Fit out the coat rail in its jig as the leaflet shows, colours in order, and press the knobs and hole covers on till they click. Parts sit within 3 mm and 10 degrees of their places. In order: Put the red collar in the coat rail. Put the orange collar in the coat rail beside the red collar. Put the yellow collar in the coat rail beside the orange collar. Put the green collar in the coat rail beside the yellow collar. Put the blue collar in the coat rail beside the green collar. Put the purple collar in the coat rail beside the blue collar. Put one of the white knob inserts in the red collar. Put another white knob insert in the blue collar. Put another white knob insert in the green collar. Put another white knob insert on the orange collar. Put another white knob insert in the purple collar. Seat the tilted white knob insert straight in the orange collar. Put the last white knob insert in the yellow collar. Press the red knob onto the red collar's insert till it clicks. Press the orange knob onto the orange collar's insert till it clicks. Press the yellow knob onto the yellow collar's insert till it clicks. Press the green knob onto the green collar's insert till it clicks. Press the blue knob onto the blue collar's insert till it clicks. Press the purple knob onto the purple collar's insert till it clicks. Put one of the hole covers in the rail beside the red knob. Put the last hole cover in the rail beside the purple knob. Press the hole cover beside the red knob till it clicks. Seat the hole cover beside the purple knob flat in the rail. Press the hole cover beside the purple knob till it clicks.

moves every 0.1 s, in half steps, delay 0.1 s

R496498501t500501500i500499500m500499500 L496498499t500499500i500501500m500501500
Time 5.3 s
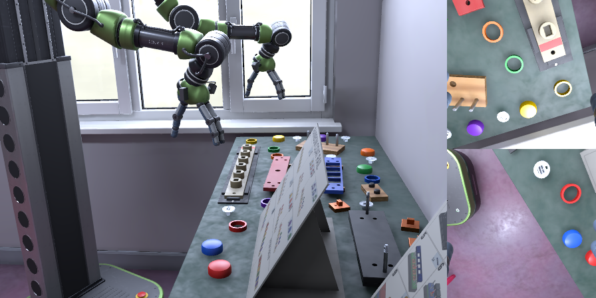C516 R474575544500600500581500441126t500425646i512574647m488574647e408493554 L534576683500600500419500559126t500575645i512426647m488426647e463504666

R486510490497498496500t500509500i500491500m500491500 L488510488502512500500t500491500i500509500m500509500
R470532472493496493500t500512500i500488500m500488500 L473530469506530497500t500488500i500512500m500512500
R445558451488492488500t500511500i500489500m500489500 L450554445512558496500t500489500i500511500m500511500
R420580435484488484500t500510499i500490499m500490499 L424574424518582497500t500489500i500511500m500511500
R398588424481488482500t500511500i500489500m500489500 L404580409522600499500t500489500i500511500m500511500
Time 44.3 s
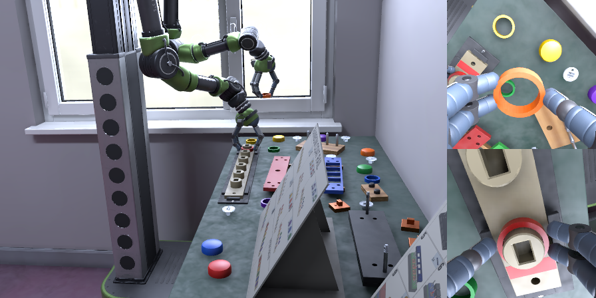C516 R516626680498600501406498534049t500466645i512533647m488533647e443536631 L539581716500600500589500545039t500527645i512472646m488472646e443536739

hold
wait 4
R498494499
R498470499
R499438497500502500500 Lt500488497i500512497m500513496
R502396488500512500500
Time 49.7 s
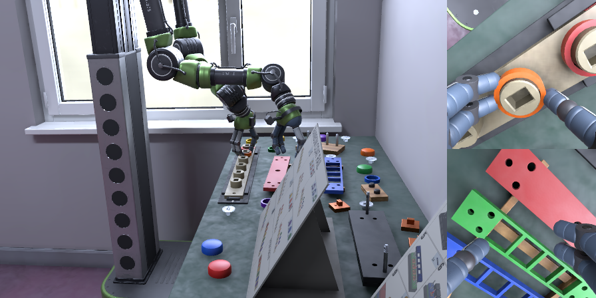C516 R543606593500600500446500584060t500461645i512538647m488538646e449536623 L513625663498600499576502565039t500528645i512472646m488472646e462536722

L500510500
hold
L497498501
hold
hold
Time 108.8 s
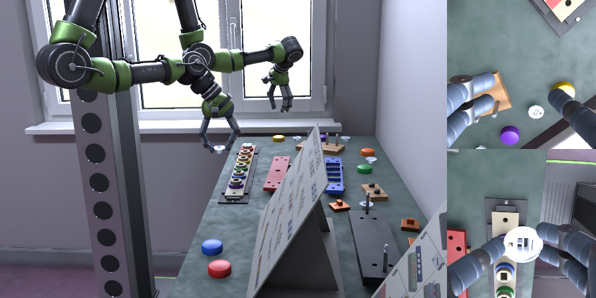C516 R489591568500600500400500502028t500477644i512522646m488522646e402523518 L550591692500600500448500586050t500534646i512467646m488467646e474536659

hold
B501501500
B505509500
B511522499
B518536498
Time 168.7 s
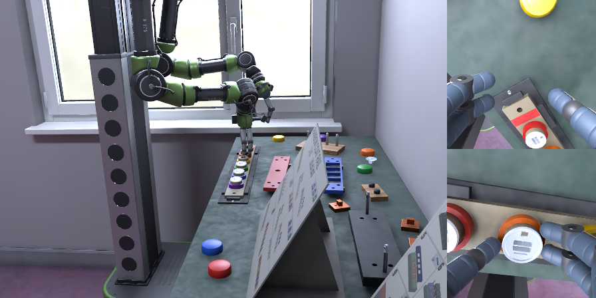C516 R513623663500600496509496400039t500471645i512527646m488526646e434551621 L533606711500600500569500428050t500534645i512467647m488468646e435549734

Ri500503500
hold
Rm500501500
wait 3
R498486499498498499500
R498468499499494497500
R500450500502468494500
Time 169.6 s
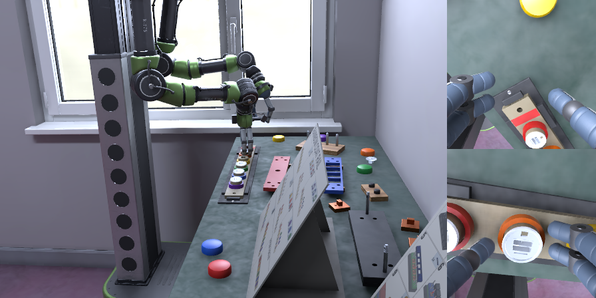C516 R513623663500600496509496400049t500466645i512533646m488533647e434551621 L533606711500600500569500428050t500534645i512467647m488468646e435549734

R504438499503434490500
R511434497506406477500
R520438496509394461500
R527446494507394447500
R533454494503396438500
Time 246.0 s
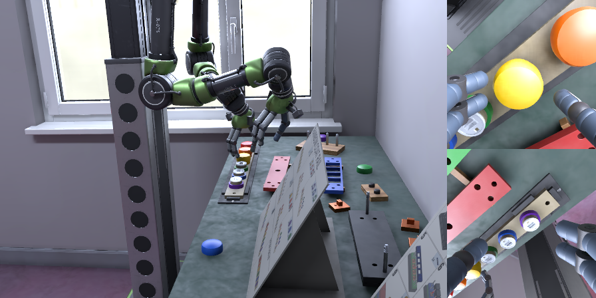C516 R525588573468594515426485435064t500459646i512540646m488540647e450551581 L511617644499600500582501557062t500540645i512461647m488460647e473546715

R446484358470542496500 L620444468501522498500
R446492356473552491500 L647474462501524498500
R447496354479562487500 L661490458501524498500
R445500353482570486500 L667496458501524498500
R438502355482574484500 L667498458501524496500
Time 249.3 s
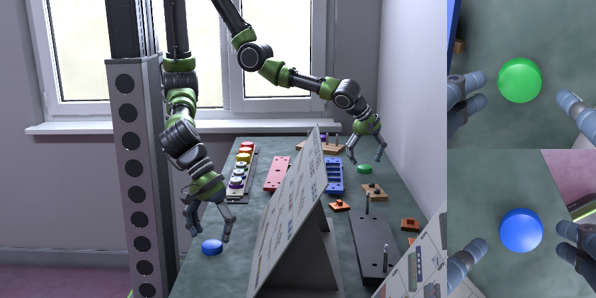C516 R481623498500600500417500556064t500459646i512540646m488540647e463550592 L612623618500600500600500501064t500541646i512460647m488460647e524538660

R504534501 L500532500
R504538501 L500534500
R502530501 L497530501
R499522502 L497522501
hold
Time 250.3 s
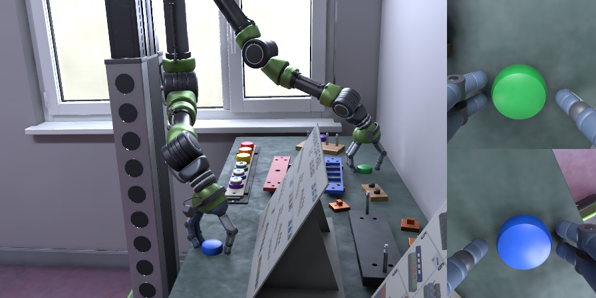C516 R482631498500600500417500556064t500459646i512540646m488540647e462551590 L612630617500600500600500501064t500541646i512460647m488460647e528535657

Rt500505500i500495500m500495500 Lt500495500i500505500m500505500
hold
Rt500505500i500495500m500495500 Lt500495500i500505500m500505500
Rt500505500i500495500m500495500 Lt500495500i500505500m500505500
Rt500505500i500495500m500495500 Lt500495500i500505500m500505500
Rt500505500i500495500m500494500 Lt500495500i500505500m500505500
Rt500505500i500495500m500494500 Lt500495500i500505500m500505500
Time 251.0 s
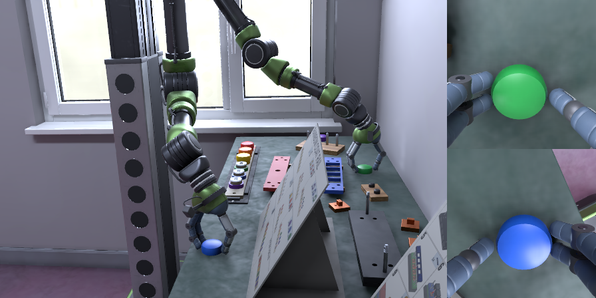C516 R482631498500600500417500556050t500466646i512533647m488534647e462551590 L612630617500600500600500501051t500534646i512467647m488467647e528535657

Rt500501500i500495500m500499500 Lt500499500i500505500m500501500
Ri500499500m500499500 Lt500497499i500502499m500502499
Rt500507498i500497499m500495498 Lt500491498i500506499m500506499
Rt500513497i500493499m500490498 Lt500485496i500509498m500510498
Rt500516496i500489498m500487497 Lt500485496i500511498m500511498
R500480500 L499482502t500485496m500512497
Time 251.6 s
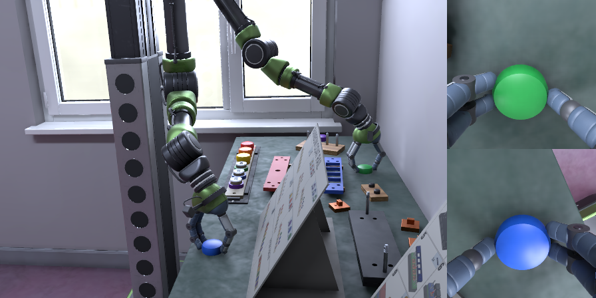C516 R482631498500600500417500556045t500469645i512530647m488531647e462551590 L612630617500600500600500501045t500531645i512470646m488469647e528535657

R501448496i500489497m500487497 L497456501t500486497i500512498
R502406494500496500500 L493420502
R504368493499494504500 L484388503499500502500
R507340498501490511500 L461378504
R509328505501486521500 L430390507
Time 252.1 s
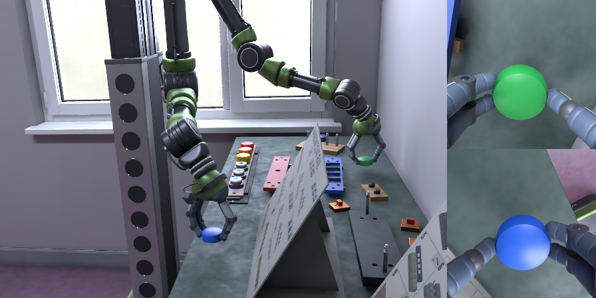C516 R482619497500600500417500555043t500470645i512530646m488531647e462550592 L611621617500600500600500501044t500530645i512470647m488469646e523539660

R512324514501482536500 L396422510
R516324522499478554500 L372454513
R537334535496470564500 L355480513
R567356553491462565500 L348492513501500503500
R596390578490452556500 L346498515
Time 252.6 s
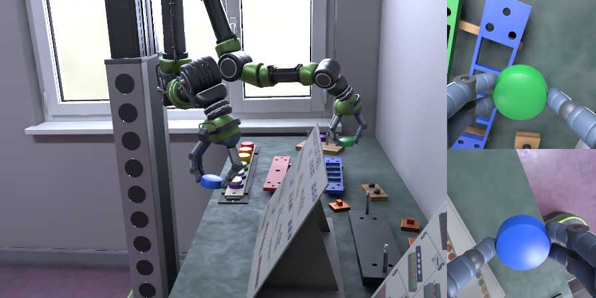C516 R485586499474597497413478544043t500470645i512530646m488531647e460551588 L593606619500600500600500501044t500530645i512470647m488469646e505547669

R616428601493442542500 L346500515501500504500
R621462620497432528500 L346500515
R616492635503426518500 L346500515
R604514644507422511500 L346500515
R591528652511420506500 L346500513
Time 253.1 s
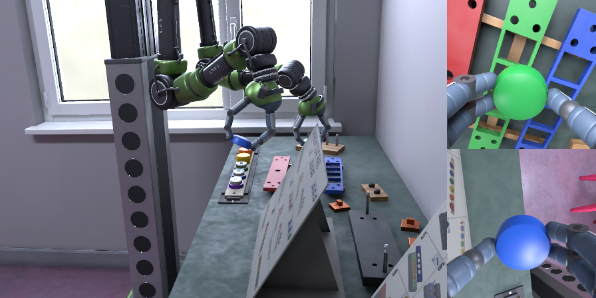C516 R505571517453585477412454511043t500470645i512529646m488531647e456551583 L563605621499600500600501501044t500530645i512470647m488469646e485552682

R577542658515422501500 L348500513
R561556661518426495500 L348502513
R545572658525440487500 L348506513499500504500
R532586652534458473500 L348510513
R522600638545486460500 L355524513
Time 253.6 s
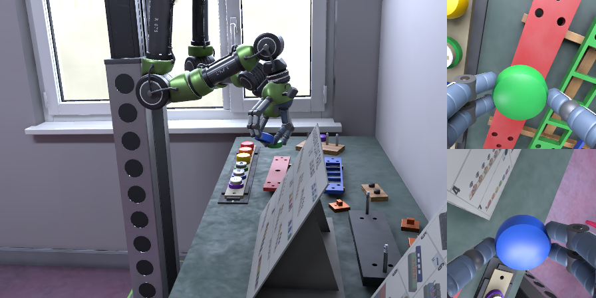C516 R521579547468587463419455463043t500470645i512530646m488531647e445550581 L533606623499600500600501501044t500530645i512470647m488469646e474550699

R516612619557518447500 L366544511
R510612592557536447500 L394560509
R503600560545538458500 L432568507
R500576534530526474500 L465558503
R499546516515514486500
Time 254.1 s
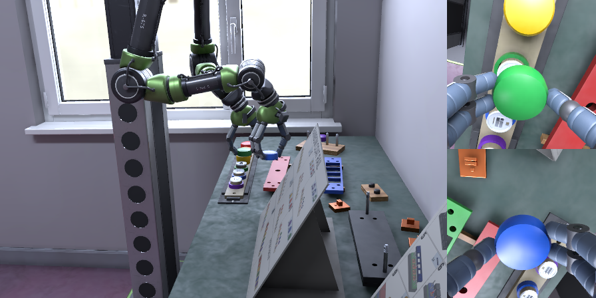C516 R525600569494600493409492460043t500470645i512530646m488531647e428544584 L509613625498600500600502501044t500530645i512470647m488469646e478548710

R500524506
L498506499499500502500
hold
hold
hold
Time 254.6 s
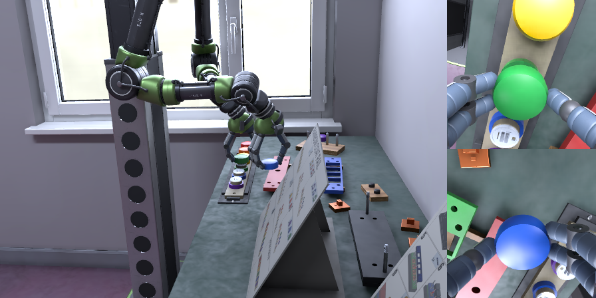C516 R525606571500600500406500465043t500470645i512530646m488531647e425543586 L508618625497600500600503501044t500530645i512470647m488469646e478548710

hold
hold
R500500500 L500500500
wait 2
R500500500 L500502500t500479494i500517495m500518496
L498506499503500499500t500475492i500520494m500521495
L498510499i500521493m500522494
L498510499t500475491
L499512502
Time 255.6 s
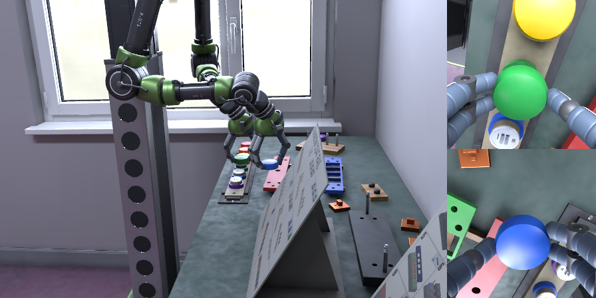C516 R525606571500600500406500465043t500470645i512530646m488531647e425543586 L507619625497600500600503501043t500530645i512471646m488470646e478548709

L500512500
L500514500
L500514500
L500516500
L497516501
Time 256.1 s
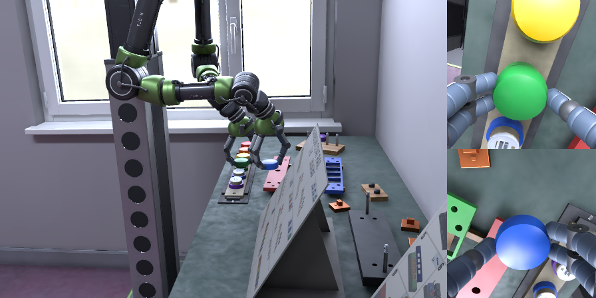C516 R525606571500600500406500465043t500470645i512530646m488531647e425543586 L507622625497600501600503501043t500530645i512471646m488470646e478549708

L498514499
hold
hold
hold
L500500500
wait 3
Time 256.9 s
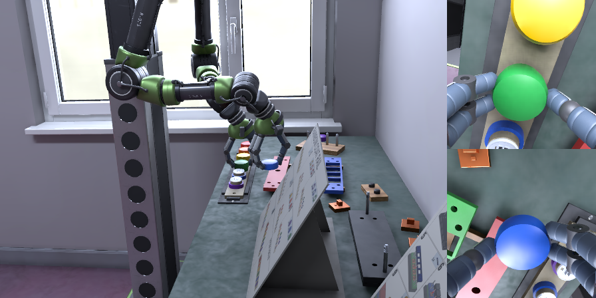C516 R525606571500600500406500465043t500470645i512530646m488531647e425543586 L507623625497600500600503501042t500529644i512471646m488470646e478549708

hold
L500500500
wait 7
R495492509500488500500 Lt500483495i500515496m500516496
R489486520500476500500 Lt500495499i500504499m500505499
R481484534499460502500 Lt500501500i500499500m500499500
R473486544499450502500 Lt500502500i500498500m500498500
R468490553499442502500 Lt500503500i500497500m500497500
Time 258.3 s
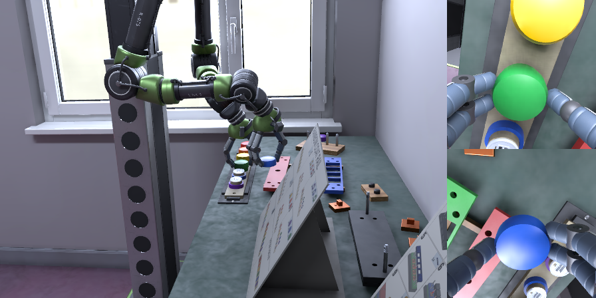C516 R524604574500600500412500453043t500470645i512530646m488531647e425543585 L507623625497600501600503501046t500531645i512469646m488468646e478549708

R465494556500438500500 L500496500t500504500i500496500m500496500
R467494556500438500500 L500478500500498500500t500509500i500491500m500492500
R467496556500438500500 L501452503500494500500t500508501i500493500m500494500
R466498558499438502500 L513418517498476499500
R464500558499438502500 L532398536501456498500
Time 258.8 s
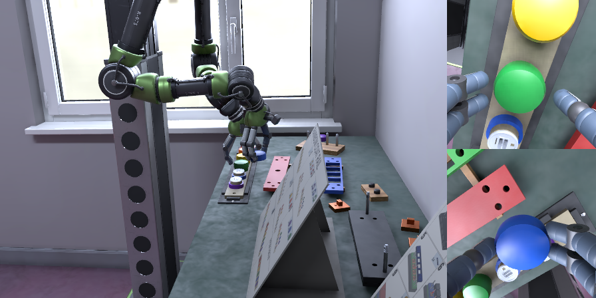C516 R517603585500600498438499421043t500470645i512530646m488531647e421542581 L508619626497600500600503503062t500540645i512461646m488461646e478549709

R464502558499438502500 L560412566501440498500
R464504558501438503500 L586444591501434498500
R467508556499438502500 L603476610500430500500
R467512556499438502500 L611492618503430499500
R467518555500438500500 L613498623503428499500
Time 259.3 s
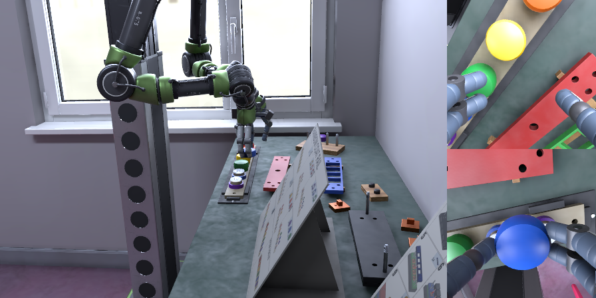C516 R511604596500600497476497403043t500470645i512530646m488531647e421541573 L522606640497600498591503541064t500541645i512460646m488460646e471547711

R469524551500438500500 L615500624503428499500
R472534546500438500500 L617500625503428497500
R475542538499438502500 L617500625503428497500
R482550530499438502500 L617500625503428497500
R487554521499442502500 L617502625503428499500
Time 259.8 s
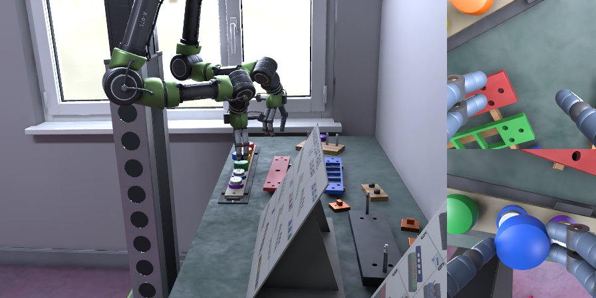C516 R505610605501600496518496402043t500470645i512530646m488531647e425543565 L544606663498600498562503579064t500541645i512460646m488460646e462548700

R494550513502454501500 L617500625503428499500
R496542507502470501500 L617500625504428499500
R499526504502484501500 L617500625504428499500
R497514501 L617500625504430499500
L617500625503428499500
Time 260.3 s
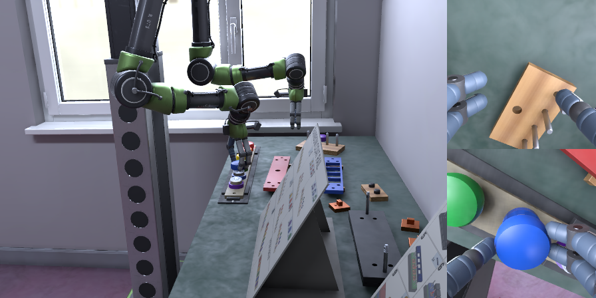C516 R504618608501600497542497409043t500470645i512530646m488531647e431545565 L567606687499600498518502598064t500541645i512460646m488460646e477551686

L617500625503428499500
L617502625503428499500
L612510619504430499500
L593544600504430499500
L570578576504434499500
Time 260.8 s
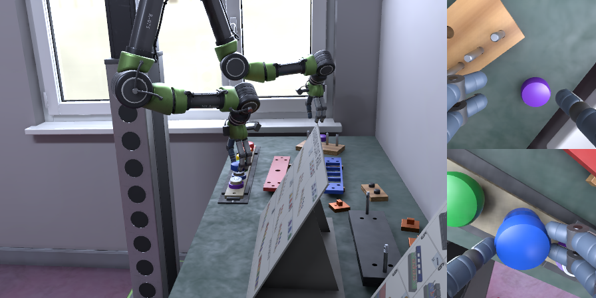C516 R504618608501600497543497410043t500470645i512530646m488531647e431545565 L590608711500600499470501595064t500541645i512460646m488460646e506548687

L538590546503446499500
L518580523503462499500
L504552508500478500500
L499526502
hold
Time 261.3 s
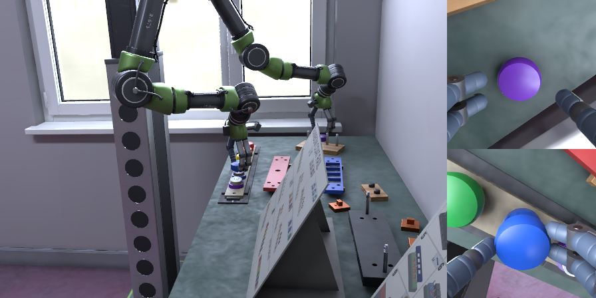C516 R504618608501600497543497410043t500470645i512530646m488531647e431545565 L597622719500600500443500582064t500541645i512460646m488460646e525541692

L498502499
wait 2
Rt500517496i500486497m500485497
R501502498t500524492i500480494m500479494 L498502499
R501506498499500502500t500525491m500478494 L500508500
R501508498t500525491i500479493 L500512500
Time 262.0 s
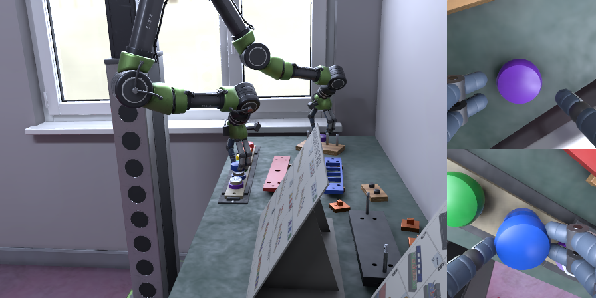C516 R504619608501600497543497410043t500470645i512529646m488530647e431545565 L597623719500600500442500582064t500541645i512460646m488460646e526540692

R501510498i500479494 L502514501501500498500
R500510500 L500514500
R498510499 L498514499
R498512499 L498514499
R498514499 L498514499
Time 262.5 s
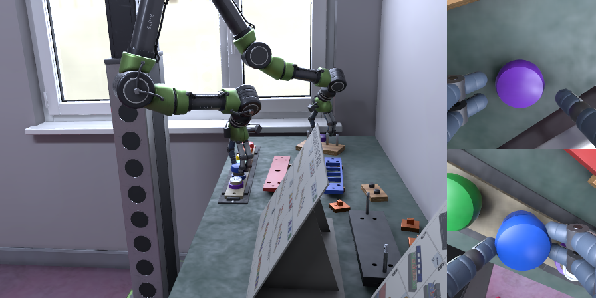C516 R504620607500600497543497410042t500471645i512529646m488531647e432546565 L598626719500600500442500582064t500541645i512460646m488460646e528539692

R500516500500500500500 L498514499
R500514500 L500512500
R498514499 L500514500
R498512499 L498512499
hold
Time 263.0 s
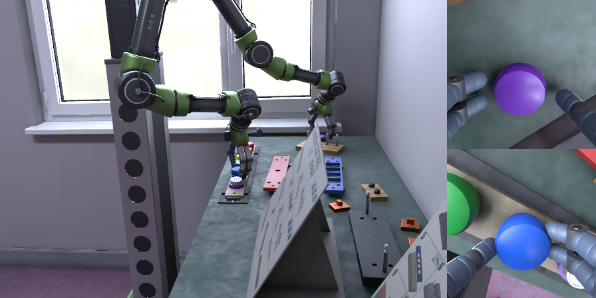C516 R504623607500600497543497410042t500471645i512529646m488531647e433546565 L598629719500600500442500582064t500541645i512460646m488460646e529538692

L498504499
R501506498
hold
hold
R498500499
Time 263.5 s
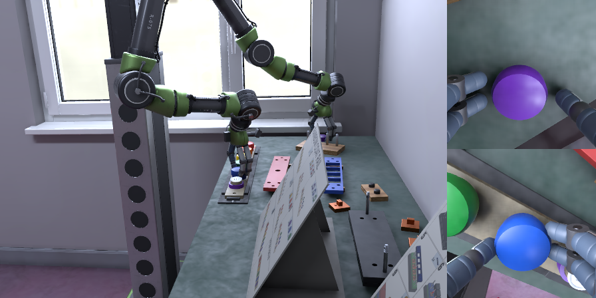C516 R504624607500600497543497410042t500470644i512529646m488530646e433546565 L598631719500600500442500582064t500541645i512460646m488460646e530538692

hold
hold
hold
R498500499
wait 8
Rt500514496i500488497m500488497 Lt500495500i500505500m500505500
Rt500501500i500499500m500499500
Rt500499500i500501500m500501500 Lt500495500
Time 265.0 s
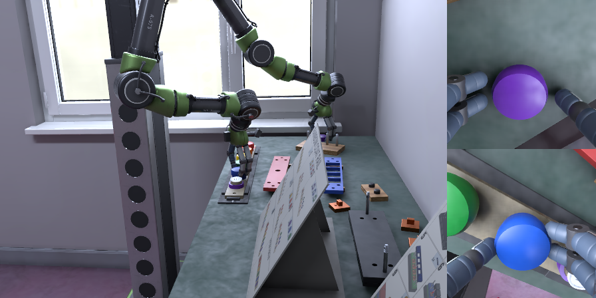C516 R504623607500600497543497410043t500470644i512529646m488531646e432546565 L598630719500600500442500582061t500539645i512462646m488462646e530538692

Rt500498500i500503500m500503500 Lt500495500i500505500m500505500
Rt500497500i500503500m500503500 Lt500495500i500505500m500505500
Rt500493500i500507500m500507500 Lt500495500m500505500
Rt500491500i500508500m500507500 Lt500495500i500505500m500505500
Lt500499500i500505500m500505500
Rt500496501 Lt500497499i500501500m500502500
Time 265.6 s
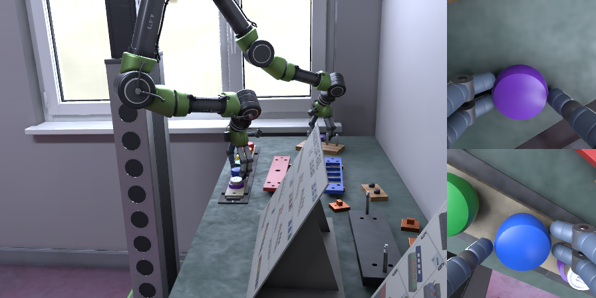C516 R504624607500600497543497410057t500463645i512536646m488537647e432546565 L598630719500600500442500582047t500532646i512468646m488469646e530538692

Lt500492498i500505499m500505499
Lt500485496i500508498m500508498
Lt500485496i500510498m500510498
Lt500485497i500511498m500511498
Lt500486497i500512498
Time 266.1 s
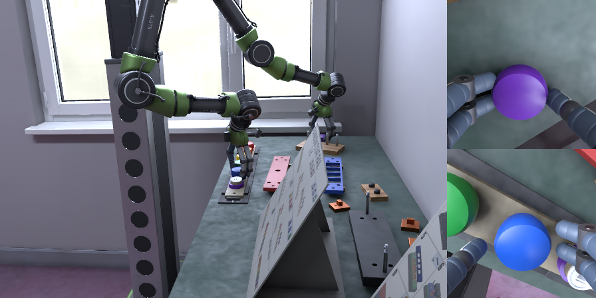C516 R504624607500600497543497410064t500459646i512540646m488540647e432546565 L598630719500600500442500582044t500530645i512469646m488469647e530538692

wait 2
R498494499 L498484499
R500484500 L501454498502502501500
R500470500500504500500 L494418494501508503500
R503452499500510500500 L477386480503520505500
R506436500502520501500 L446374465505534510500
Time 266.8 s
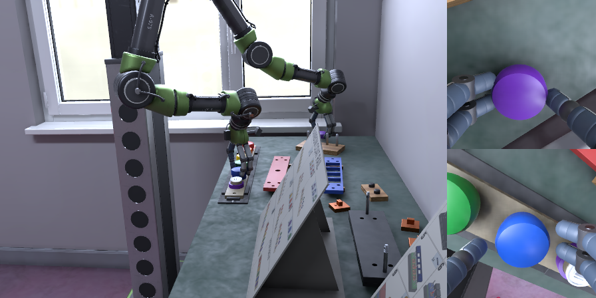C516 R504622607500600497543497410064t500459646i512540646m488540647e432546565 L598625719500600500443500582044t500530645i512469647m488469647e527540692

R517428499502532501500 L413382450507548517500
R531428502502542501500 L384400443510560522500
R547436503501548498500 L363418442510568527500
R561448505501550498500 L352434445509574530500
R571460507501550498500 L347446448502582532500
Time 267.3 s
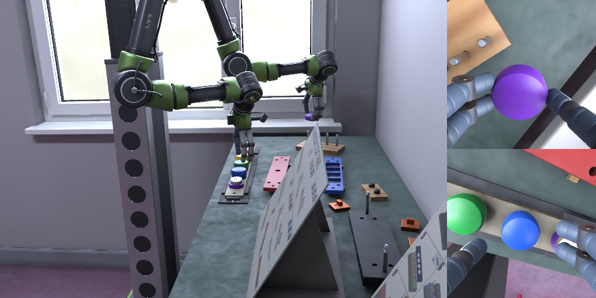C516 R509609608499600498523498403064t500459646i512540646m488540647e431545566 L582604710491599507472491596044t500530645i512469647m488469647e506549686

R578472507501550498500 L350466444492590531500
R582480508501550498500 L366492435477598530500
R584488507503550499500 L384518418467604525500
R584492507501550498500 L406536395463610517500t500487497i500512497m500512497
R584496507501550498500 L420542377464614507500
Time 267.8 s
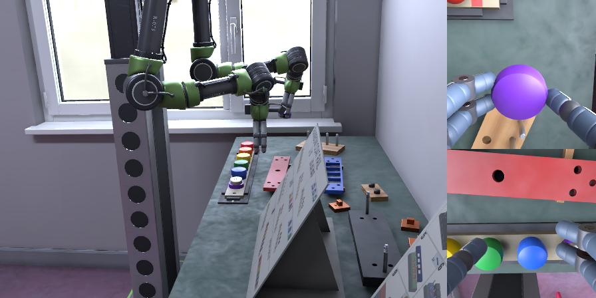C516 R524603609499600499489499401064t500459646i512540646m488540647e439548570 L555599698477597510533498594044t500530645i512469647m488469647e476551686

R586498507501550498500 L425538362471618499500
R586500507501550498500 L419528356476618490500
R586502507501550498500 L411518355478618484500
R584504509501550498500 L399510364479618480500
R580506507501548498500 L391502376477616480500
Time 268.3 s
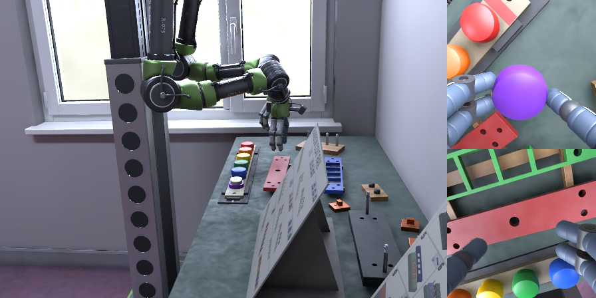C516 R541603610499600499456499410064t500459646i512540646m488540647e450551573 L539605672484598509590511542044t500530645i512469646m488470646e455547698

R571508507501544496500 L393498395478604482500
R557512506501536496500 L407498423481584487500
R539512504501524498500 L431500448484560491500
R520510502501514498500 L457502471489536496500
hold
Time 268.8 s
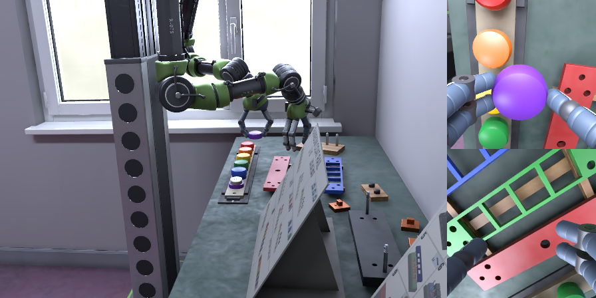C516 R554605612500600500433500426064t500459646i512540646m488540647e459552575 L521606653500600503597501477044t500530645i512469646m488470646e453539724

hold
hold
hold
hold
hold
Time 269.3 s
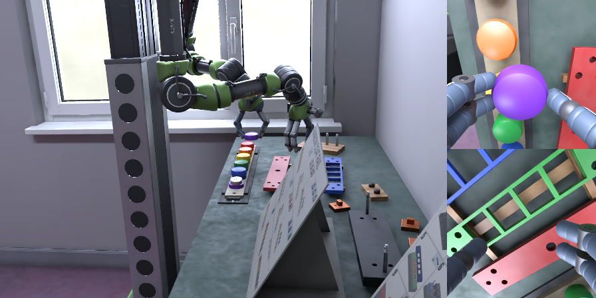C516 R555606612500600500431501428064t500459646i512540646m488540647e460552575 L519606651500600500595500469044t500530645i512469646m488470646e454537726

hold
R499498497
hold
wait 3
B502494500
B506482500
